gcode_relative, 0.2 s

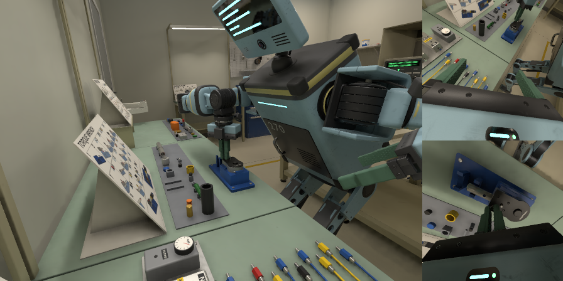R 346 -42 85, 0 -1 -100, -64 77 -1, 7. L 274 406 195, 34 -75 -58, -91 -41 0, 110. Base. Camera 631 651 368, -31 -91 -28, -94 34 -6

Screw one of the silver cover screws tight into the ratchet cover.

T1 G91 G1 X-0.1 Y-1.1 Z0.0 A0.0 B0.1 C-12.0 S0.3
